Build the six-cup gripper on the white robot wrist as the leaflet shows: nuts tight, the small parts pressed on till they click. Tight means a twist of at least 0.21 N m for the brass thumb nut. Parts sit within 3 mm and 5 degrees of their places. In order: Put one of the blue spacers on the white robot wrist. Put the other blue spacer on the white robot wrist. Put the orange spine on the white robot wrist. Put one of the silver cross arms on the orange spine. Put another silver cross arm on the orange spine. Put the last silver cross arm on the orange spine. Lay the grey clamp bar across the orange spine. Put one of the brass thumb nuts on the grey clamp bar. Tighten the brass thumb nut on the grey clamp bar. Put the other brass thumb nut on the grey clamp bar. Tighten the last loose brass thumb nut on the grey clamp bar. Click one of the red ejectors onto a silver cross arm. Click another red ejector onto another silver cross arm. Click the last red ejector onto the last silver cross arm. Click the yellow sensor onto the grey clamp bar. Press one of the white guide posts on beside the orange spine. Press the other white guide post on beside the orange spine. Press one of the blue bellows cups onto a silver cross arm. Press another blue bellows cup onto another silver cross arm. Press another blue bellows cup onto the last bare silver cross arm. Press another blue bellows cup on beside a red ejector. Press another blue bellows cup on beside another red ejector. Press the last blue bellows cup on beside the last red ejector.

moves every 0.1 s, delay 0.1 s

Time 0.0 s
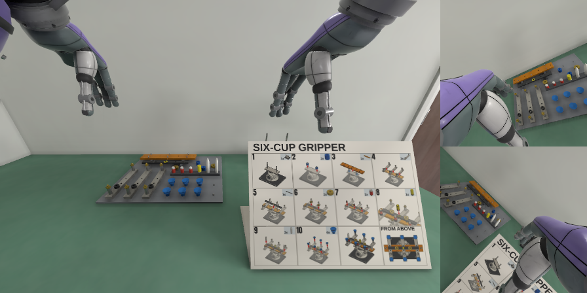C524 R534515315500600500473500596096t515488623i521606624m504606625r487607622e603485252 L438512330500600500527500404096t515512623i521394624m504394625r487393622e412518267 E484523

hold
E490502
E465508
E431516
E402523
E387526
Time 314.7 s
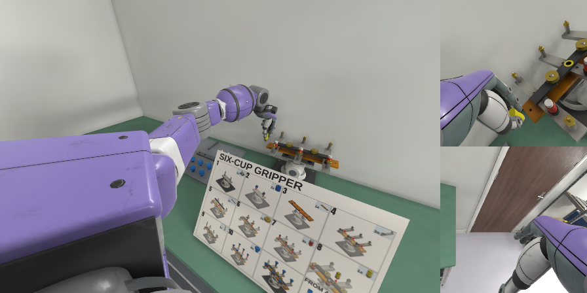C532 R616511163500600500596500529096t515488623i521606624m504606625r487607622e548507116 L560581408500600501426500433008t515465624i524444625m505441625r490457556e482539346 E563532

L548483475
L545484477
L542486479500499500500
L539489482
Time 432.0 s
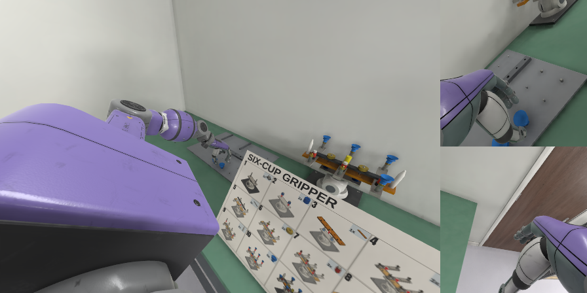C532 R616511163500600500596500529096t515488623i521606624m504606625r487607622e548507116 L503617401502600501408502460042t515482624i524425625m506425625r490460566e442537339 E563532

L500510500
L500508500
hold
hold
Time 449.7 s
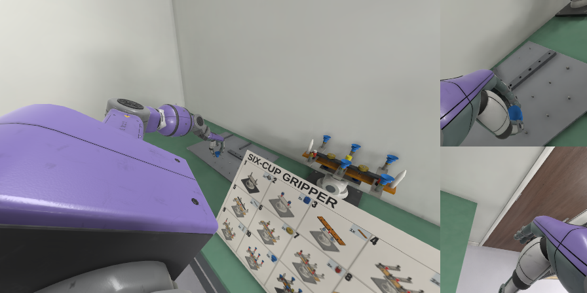C532 R616511163500600500596500529096t515488623i521606624m504606625r487607622e548507116 L499610410502600501418502443018t515471624i523438625m506438625r490458556e441536339 E563532

L549479480499499500500
L550479481499499500500
L551478481498499500500
L550479480
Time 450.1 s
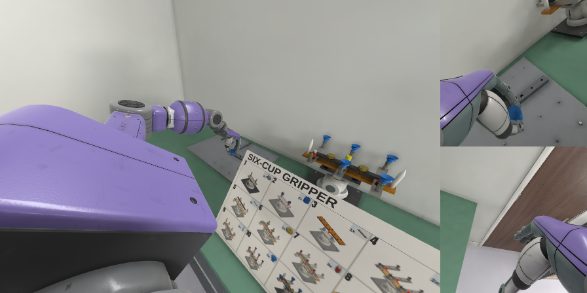C532 R616511163500600500596500529096t515488623i521606624m504606625r487607622e548507116 L519601402501600500418501442018t515471624i523438625m506438625r490458556e445537340 E563532

L549478480499499500500e524508508
L549478479499499500500e527506507
L550477479499499500500e532507507
L550479478499499500500e537507507
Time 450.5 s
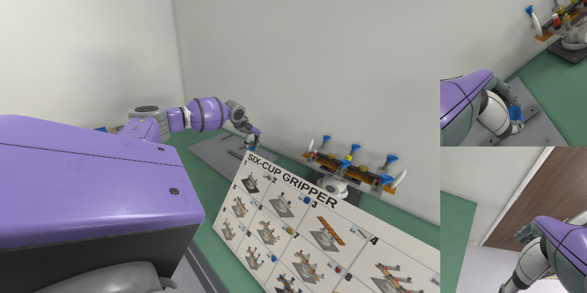C532 R616511163500600500596500529096t515488623i521606624m504606625r487607622e548507116 L540592393501600498419500441018t515471624i523438625m506438625r490458556e455541343 E563532

L551477479499499500500
L549477480499499500500
L546478480499499500500
L545479481499499500500
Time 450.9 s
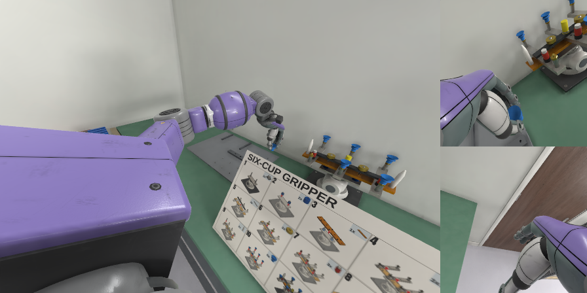C532 R616511163500600500596500529096t515488623i521606624m504606625r487607622e547507116 L561582384501600496420499440018t515471624i523438625m506438625r490458556e471544346 E563532

L544481482
L543484483499499500500
L542485483
L536490485
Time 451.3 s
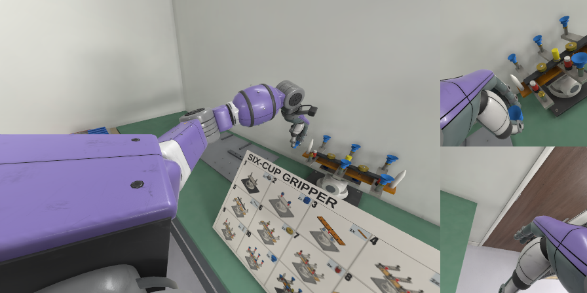C532 R616511163500600500596500529096t515488623i521606624m504606625r487607622e548507116 L579574377501600494421497439018t515471624i523438625m506438625r490458556e489543344 E563532

L530497487500499500500
L520504491
L509508495500500500500
L502509498
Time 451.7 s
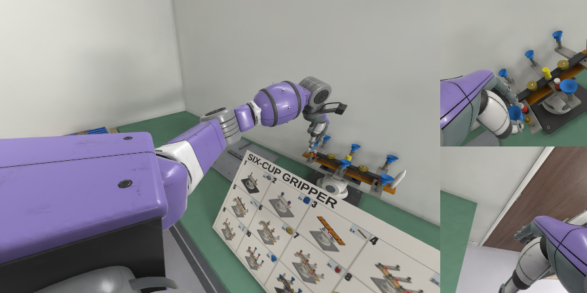C532 R616511163500600500596500529096t515488623i521606624m504606625r487607622e547507116 L592572371501600494422497438018t515471624i523438625m506438625r490458556e502542341 E563532

L500507499e498499501
L499504500
hold
L500501500
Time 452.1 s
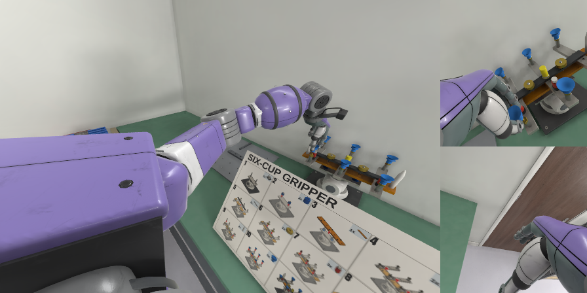C532 R616511163500600500596500529096t515488623i521606624m504606625r487607622e548507116 L592575371501600494422497438018t515471624i523438625m506438625r490458556e502542341 E563532

hold
hold
L501502500
L502504500
L502505500t500483495m500508497r500499500
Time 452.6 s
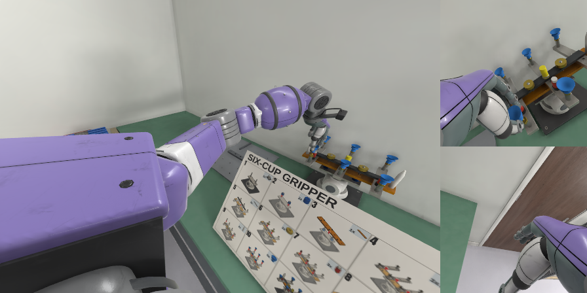C532 R616511163500600500596500529096t515488623i521606624m504606625r487607622e548507116 L593576371501600494422497438018t515471624i523438625m506438625r490458556e502543341 E563532

L501505501
L500505500
L500504500
L500503500
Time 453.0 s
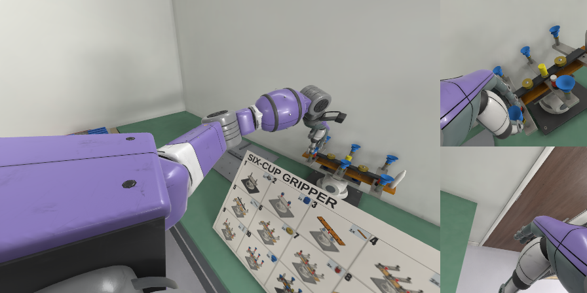C532 R616511163500600500596500529096t515488623i521606624m504606625r487607622e548507116 L593578371501600494421497438018t514471624i523438625m506438625r490457556e502544341 E563532

L500503500
hold
hold
hold
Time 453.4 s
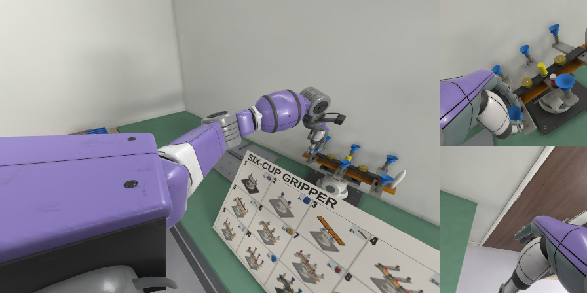C532 R616511163500600500596500529096t515488623i521606624m504606625r487607622e548507116 L593579371501600494422497438018t514471624i523438625m506438625r490457556e502544341 E563532

Lt501491498i499505499m500504499
Lt500501500i500501500m500501500
Li500499500m500499500
Lt500501500i500498500m500498500
Lt500501500i500497500m500498500
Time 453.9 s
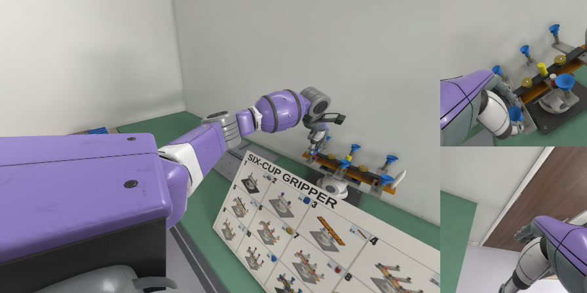C532 R616511163500600500596500529096t515488623i521606624m504606625r487607622e548507116 L593579371501600494422497438021t514473624i524438626m506437626r490457556e502544341 E563532

Lt500502500i500497500m500497500
Lt500507500i500492500m500492500r500502504
Lt501505500r500501505
Lr500501505
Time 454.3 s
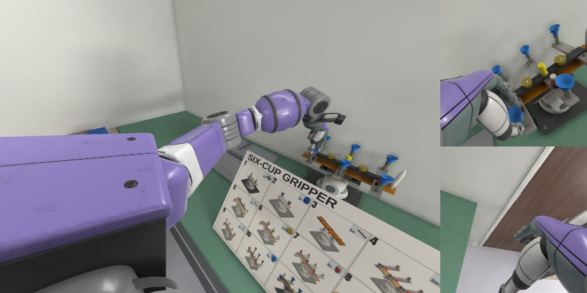C532 R616511163500600500596500529096t515488623i521606624m504606625r487607622e548507116 L593579371501600494422497438029t514476624i524433626m506432626r490457557e502544341 E563532

Lr500501505
Lr500501505
Lr500501504
L500498500501500500500
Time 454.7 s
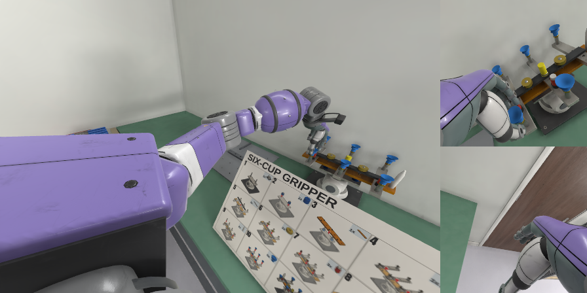C532 R616511163500600500596500529096t515488623i521606624m504606625r487607622e548507116 L593579371501600494422497438037t515479624i524428626m506427626r490459564e502544341 E563532

L499493500503500500500
L499490499504500500500
L499490498504500499500
L500492499504500499500
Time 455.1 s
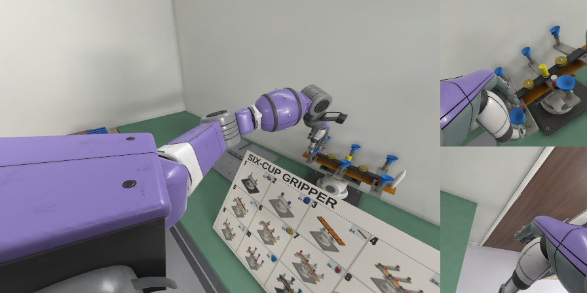C532 R616511163500600500596500529096t515488623i521606624m504606625r487607622e548507116 L593577371501600497421499438037t515479624i524428626m506427626r490460566e501543341 E563532

L500495499
L500497500501500500500
hold
hold
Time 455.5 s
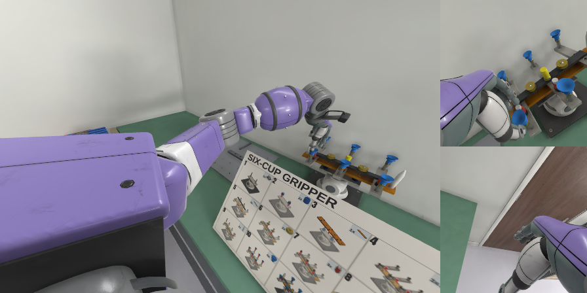C532 R616511163500600500596500529096t515488623i521606624m504606625r487607622e548507116 L593574371502600501421502438037t515479624i524428626m506427626r490460566e500543341 E563532

hold
L499499500501500500500t500495500i500507499m500507499
Lt500489500i500513499m500512499
Lt500489501i500513500m500513500
L500501500t500490500i500504500m500505500
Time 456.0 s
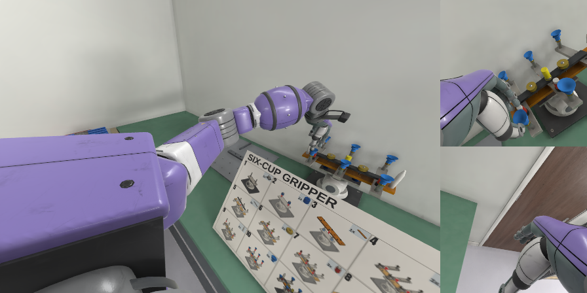C532 R616511163500600500596500529096t515488623i521606624m504606625r487607622e548507116 L593574371502600502421503438025t515474624i524435625m506434625r490460566e500543341 E563532

L500502500t500496500i500503500m500504500
hold
L500502500t500494498i499505499m500505499r500500499
L500504500t500498499i500501499m500501499r500500501
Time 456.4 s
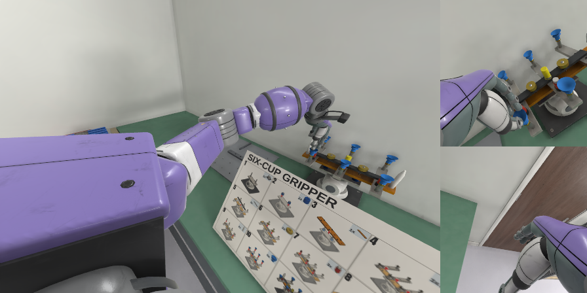C532 R616511163500600500596500529096t515488623i521606624m504606625r487607622e548507116 L593574371502600502422503438010t515466625i524441625m506441625r490460566e500543341 E563532

L500506500t500493498i499503499m500503499r500500499
L500507500t500502500i500499500m500499500r500500501
L499508500t500498500i500501500m500502500r500500499
L500509500t501495499i500502500m500502499r500500497
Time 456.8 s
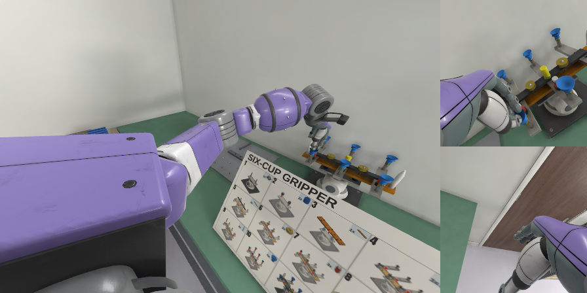C532 R616511163500600500596500529096t515488623i521606624m504606625r487607622e548507116 L593576371502600502422503438002t515461623i523444624m506444624r490460566e500544342 E563532

L500509500t501493498i500503499m500503499
Lt501494498r500500497
L501509501t501498500i500501500m500499500r500500497
Lt500507503i501495502m500495502r500500504
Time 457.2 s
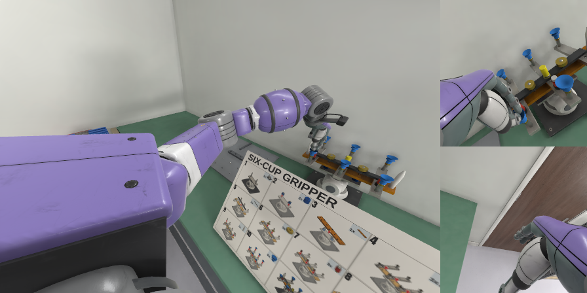C532 R616511163500600500596500529096t515488623i521606624m504606625r487607622e548507116 L593576371503600502422503438000t515459622i523447623m506447623r490460563e500544342 E563532

L501508501t500512503i501492502m500492502
L499504501t500519502i501485501m500488501r500500504
L498499499t500528501i501483500m500484500
L496491498t500535500i501475499m500481500
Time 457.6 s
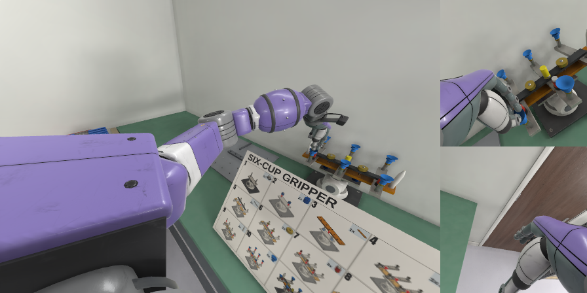C532 R616512163500600500596500529096t515488623i521606624m504606625r487607622e548507116 L593576371503600502422503438008t515462623i524440625m506439625r490460566e500544342 E563532

L496480497t500519500i499475499m500480500
L491471492500499500500t500506500i499488500m500488500
L486468486i499498501
L479466481499498501500t500498500i500503501
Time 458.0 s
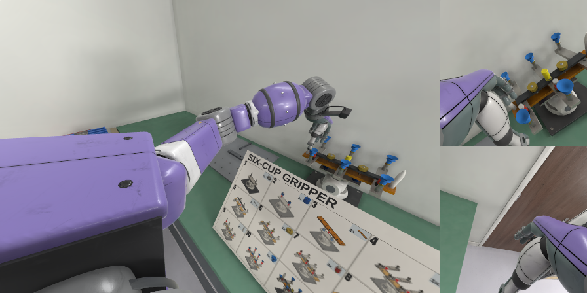C532 R616511163500600500596500529096t515488623i521606624m504606625r487607622e548507116 L590569369502600502422503438064t515493624i524412624m506416625r490460566e498541342 E563532

L475468477e483487505
L473472477499498501500t500499500e481487505
L474477478
L477482481499499501500
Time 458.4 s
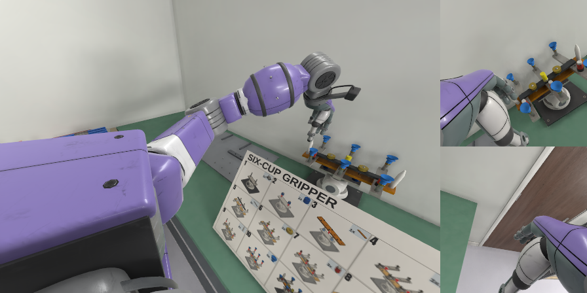C532 R616511163500600500596500529096t515488623i521606624m504606625r487607622e548507116 L579554359502600501424502435061t515491624i524415625m506415625r490460566e489536345 E563532

L482485485499499502500
L486489488
L489492491499499501500
L494496495
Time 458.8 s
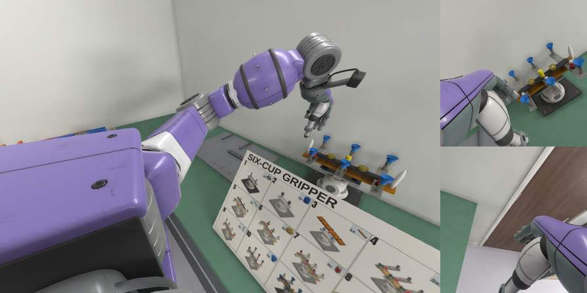C532 R616511163500600500596500529096t515488623i521606624m504606625r487607622e548507116 L572549353500600501424501435061t515491624i524415625m506415625r490460566e486534345 E563532

hold
hold
hold
hold
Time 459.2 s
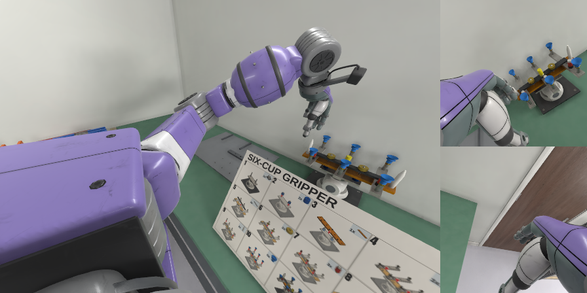C532 R616511163500600500596500529096t515488623i521606624m504606625r487607622e548507116 L571548352500600500425500434061t515491624i524415625m506415625r490460566e485534345 E563532

hold
hold
hold
hold
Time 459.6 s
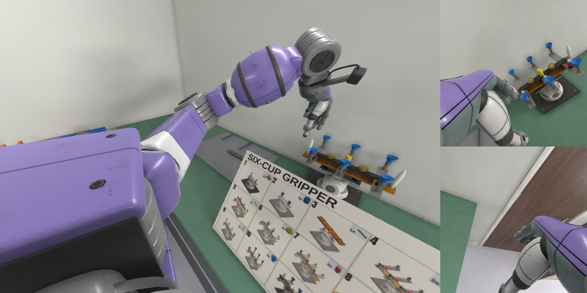C532 R616511163500600500596500529096t515488623i521606624m504606625r487607622e548507116 L571548352500600500425500434061t515491624i524415625m506415625r490460566e486534345 E563532

hold
hold
hold
hold
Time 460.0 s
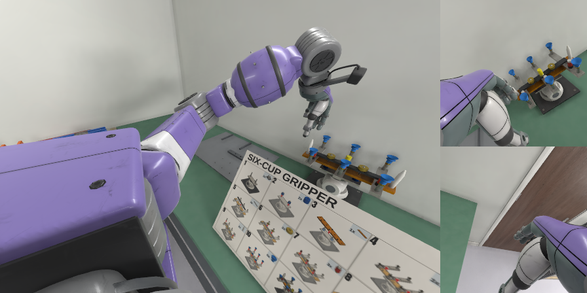C532 R616511163500600500596500529096t515488623i521606624m504606625r487607622e548507116 L571548352500600500425500434061t515491624i524415625m506415625r490460566e486534345 E563532

done
